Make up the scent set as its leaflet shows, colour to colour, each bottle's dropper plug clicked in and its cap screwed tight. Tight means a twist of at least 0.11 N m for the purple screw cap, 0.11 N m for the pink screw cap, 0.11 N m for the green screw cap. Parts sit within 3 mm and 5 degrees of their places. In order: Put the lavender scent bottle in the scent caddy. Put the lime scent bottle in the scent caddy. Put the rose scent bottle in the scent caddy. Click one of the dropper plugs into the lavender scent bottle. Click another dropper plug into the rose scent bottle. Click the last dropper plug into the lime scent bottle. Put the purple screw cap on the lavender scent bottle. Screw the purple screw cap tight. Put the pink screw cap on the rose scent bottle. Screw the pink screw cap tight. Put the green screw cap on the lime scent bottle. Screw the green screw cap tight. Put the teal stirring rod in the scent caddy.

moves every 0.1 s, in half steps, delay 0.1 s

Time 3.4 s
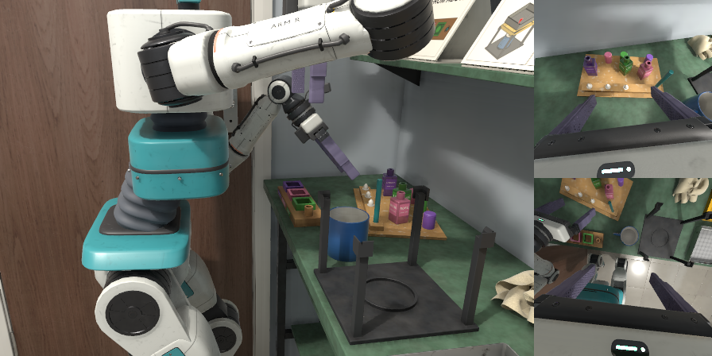C518 R518528450498600501516501401128e537495386 L553583509564576487500483401128e464588538

B460500500
B466500500
B482500500
B492500503
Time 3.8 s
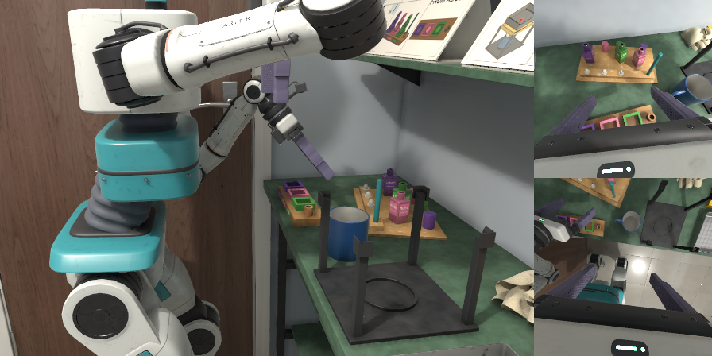C518 R502527448498600501516501401128e522495384 L537582506564575487500483401128e449588535

B488500509
B475500518
B461499526
B451499532
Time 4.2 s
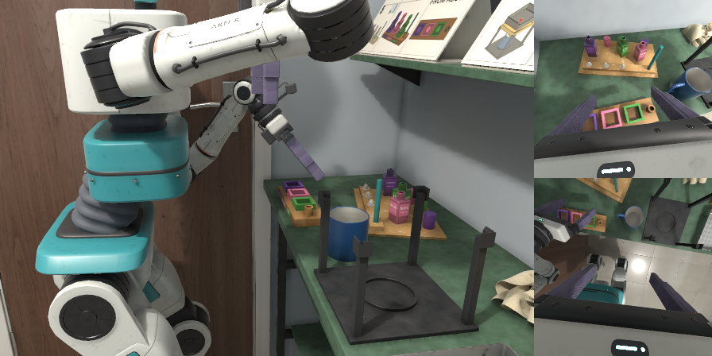C518 R497528449498600501519501402128e518495385 L530583508564576489503483402128e440588535

L498498500 B444498537
B439498540
B437498542
L500500500 B438498541
